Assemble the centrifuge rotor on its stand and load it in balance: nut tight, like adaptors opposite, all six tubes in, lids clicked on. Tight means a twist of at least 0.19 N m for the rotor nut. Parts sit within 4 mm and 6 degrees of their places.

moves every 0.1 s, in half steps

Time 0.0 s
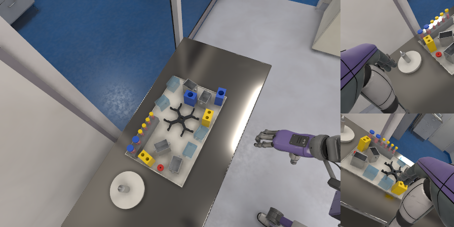C565 R569666285500600500416500554096t515488623i521606624m504606625r487607622e659643288 L496664216500600500584500446096t515512623i521394624m504394625r487393622e524673156

hold
R500496500 L500496500
R502484499e506482492 L502484499e502486499
R501470498e509464487 L502470499e504470499
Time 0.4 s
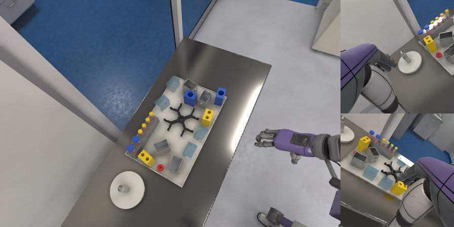C565 R569663285500600500416500554096t515488623i521606624m504606625r487607622e659642287 L496661216500600500584500446096t515512623i521394624m504394625r487393622e524672157

R503456497501500502500e508452485 L501456498501500502500e506458500
R502448499e506450484 L501448498e508454506
R500444500e504450484 L502444499e509450508
R500452500e501452489 L502450501e508454506
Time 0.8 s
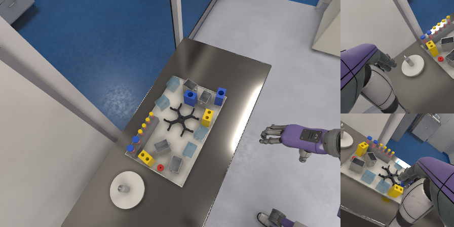C565 R569652285499600500416499554096t515488623i521606624m504606625r487607622e660631284 L496650215499600500584501446096t515512623i521394624m504394625r487393622e526662158

R500456500e503454491 L500454500e507458504
R502454499e503454491 L500454500e507458502
R502456499e504456493 L502456499e507460502
R500460500e504456493 L502460499e505462503
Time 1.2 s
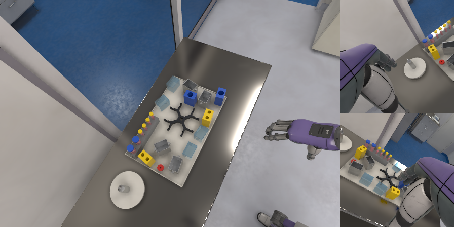C565 R569642285499600500416499554096t515488623i521606624m504606625r487607622e661621282 L497640215499600500584501446096t515512623i521394624m504394625r487393622e528652158

R500460500e504454493 L500460500e505462503
R500460500e506452492 L498460501e507462502
R500458500e504452493 L498460501e507462502
R498462501e504452493 L498462501e507464504
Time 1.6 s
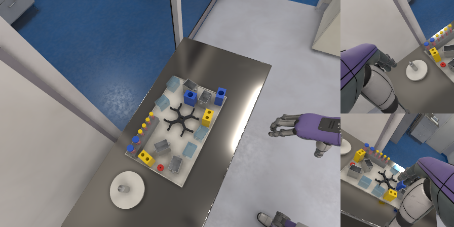C565 R569633285499600500416499554096t515488623i521606624m504606625r487607622e662611280 L496631215499600500584501446096t515512623i521394624m504394625r487393622e529644159

R497476503e503454495 L497476503e504472501
R495490504e501468498 L495490504e502484499
R495500504499500498500 L494502502499500498500
hold
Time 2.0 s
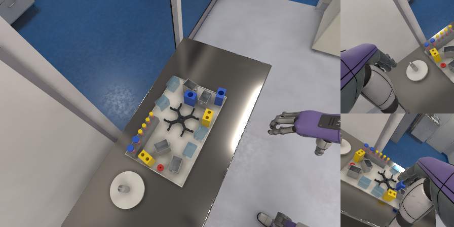C565 R568632286501600500416501554096t515488623i521606624m504606625r487607622e661604280 L495630216501600500584499446096t515512623i521394624m504394625r487393622e530640159

hold
hold
hold
B501499500
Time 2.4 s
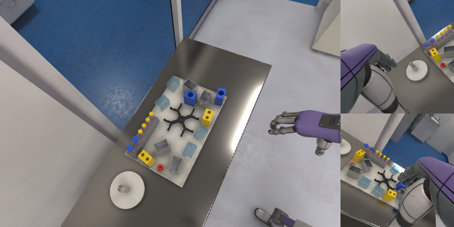C565 R569632285500600500416500554096t515488623i521606624m504606625r487607622e661604279 L496629216500600500584500446096t515512623i521394624m504394625r487393622e530640160

R500500500 B507497499
B515494497
B524490496
B532487494
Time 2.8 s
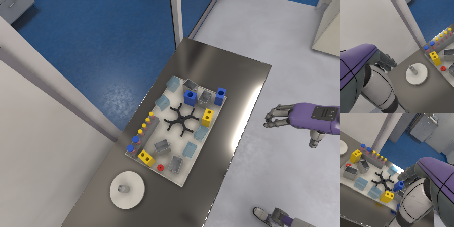C565 R565632292500600500416500555096t515488623i521606624m504606625r487607622e659604284 L492629223500600500584500445096t515512623i521394624m504394625r487393622e526640165

B539484493
B545481492
L501500502 B551478491
B555476490
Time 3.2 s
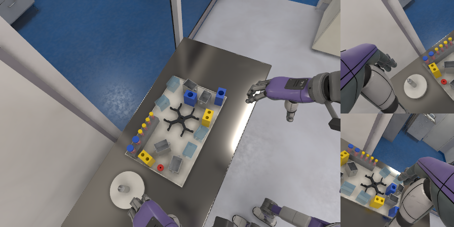C565 R556632312500600500418500557096t515488623i521606624m504606625r487607622e649604301 L480629245500600500582500443096t515512623i521394624m504394625r487393622e514640185

B560474489
B564473489
B564473488
B565472488
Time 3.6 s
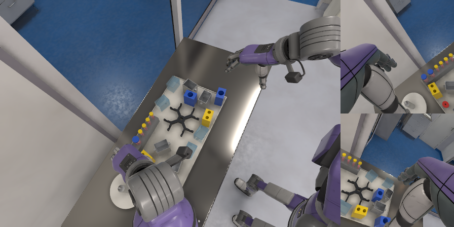C565 R543632340500600500420500560096t515488623i521606624m504606625r487607622e637604324 L466630276500600500580500440096t515512623i521394624m504394625r487393622e498640213

B565472488
B562473489
B560475489
B555477490
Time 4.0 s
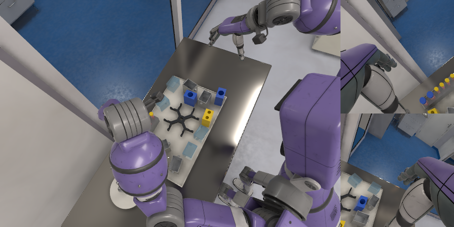C565 R532632368500600500422500562096t515488623i521606624m504606625r487607622e626604349 L453630306500600500578499438096t515512623i521394624m504394625r487393622e483640242

B552478491
B546480492
B539483493
B532487494
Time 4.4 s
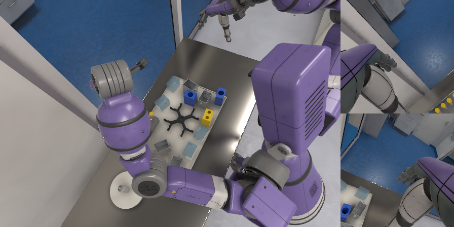C565 R526632386500600499423501564096t515488623i521606624m504606625r487607622e617604368 L445630326500600500577499436096t515512623i521394624m504394625r487393622e472640265

B524490495
B516493497
B508497499
hold
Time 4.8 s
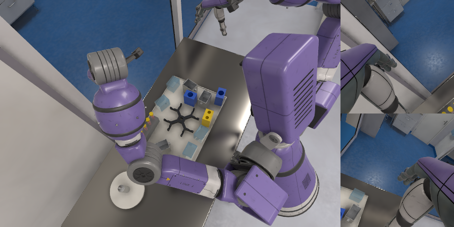C565 R523632394500600499424500565096t515488623i521606624m504606625r487607622e614604375 L441630334500600500576499435096t515512623i521394624m504394625r487393622e468640273

hold
hold
hold
hold
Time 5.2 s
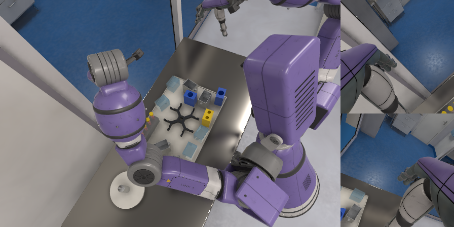C565 R523632393500600500424500565096t515488623i521606624m504606625r487607622e614604374 L442629333500600500576500435096t515512623i521394624m504394625r487393622e468640273

hold
hold
hold
hold
Li501500500r500513502
